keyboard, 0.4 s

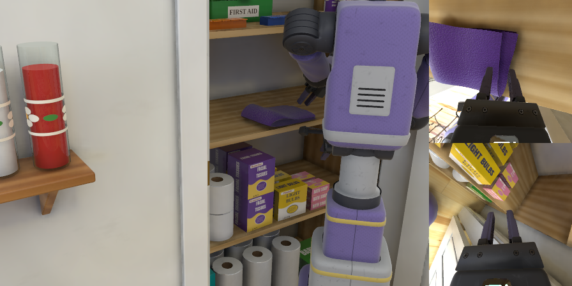R 364 570 1460, -12 77 63, 8 -62 78, 21. L 312 425 1584, -50 83 25, 79 31 53, 27. Camera 1357, 0 34 94, 100 0 0

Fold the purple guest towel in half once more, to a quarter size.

L> d4 r29 s1 i3 e1 l1
